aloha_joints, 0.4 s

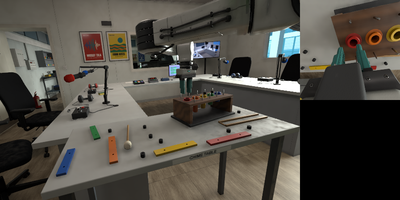R joints -23 87 92 89 -87 -87 -53, 796 -202 177, 0 0 -100, -22 -98 0, 32. Torso joints 439. Base. Camera 297 429 340, 77 -59 -25, -62 -78 -6
[-0.401, 1.512, 1.611, 1.546, -1.515, -1.525, -0.931, 0.34, 0.439, 0.000, 0.000, 0.000]

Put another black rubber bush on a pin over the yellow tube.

[-0.645, 1.480, 1.655, 1.663, -1.476, -1.495, -0.809, 0.34, 0.439, 0.000, 0.000, 0.000]
